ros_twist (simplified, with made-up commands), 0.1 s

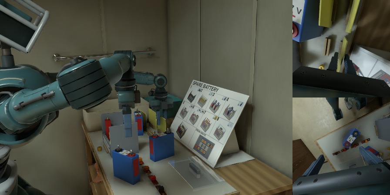R 366 -209 1002, -1 0 -100, 22 98 0, 110. L 644 176 856, 0 0 -100, 100 -1 0, 20. Base. Camera 158 -999 1289, 32 92 -23, 94 -34 -5

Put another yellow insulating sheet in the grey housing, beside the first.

right_twist: {linear: {x: 0.000, y: 0.000, z: 0.000}, angular: {x: 0.00, y: 0.00, z: 0.00}}
right_gripper: {position: 0.110}
left_twist: {linear: {x: 0.000, y: 0.000, z: 0.000}, angular: {x: 0.00, y: 0.00, z: 0.00}}
left_gripper: {position: 0.000}
cmd_vel: {linear: {x: 0.000, y: 0.000}, angular: {z: 0.00}}
